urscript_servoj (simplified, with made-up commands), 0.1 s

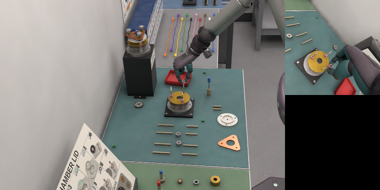R joints 20 34 0 105 65 27 -99, 558 -88 140, 0 0 -100, 92 39 0, 2, tips 16 34 124, 16 57 126, 7 45 63, -10 43 56, -22 42 51. Torso joints 756. Base. Camera 308 1378 1180, 23 -77 -60, -97 -23 -8
servoj([0.3574, 0.5900, 0.0049, 1.8379, 1.1332, 0.4730, -1.7352])
rq_move(251)
set_thumb([0.016, 0.034, 0.124])
set_index([0.016, 0.057, 0.126])
set_middle([0.007, 0.045, 0.063])
set_ring([-0.010, 0.043, 0.056])
set_little([-0.022, 0.042, 0.051])
set_torso([0.756])
set_base([0.000, 0.000, 0.0000])

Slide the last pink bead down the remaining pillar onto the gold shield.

servoj([0.3611, 0.5946, 0.0086, 1.8373, 1.1386, 0.4704, -1.7426])
rq_move(255)
set_thumb([0.017, 0.044, 0.121])
set_index([0.018, 0.047, 0.122])
set_middle([0.006, 0.045, 0.063])
set_little([-0.021, 0.041, 0.052])
